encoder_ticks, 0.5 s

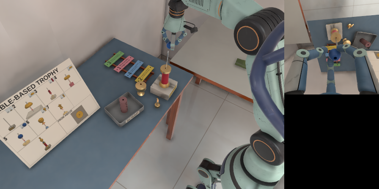R joints 23 19 74 3 77 -80, 487 -195 316, 0 -1 -100, 55 84 -1, 30, tips 0 -20 145, 22 10 146, -23 9 146. Torso joints 230. Base. Camera 131 526 976, 36 -49 -79, -81 -59 0
2304,2267,2892,2087,2929,1139,30,0,-20,145,22,10,146,-23,9,146,230,0,0,2048

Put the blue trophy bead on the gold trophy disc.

2292,2263,2894,2088,2934,1154,15,0,-20,145,15,9,143,-15,8,144,230,0,0,2048
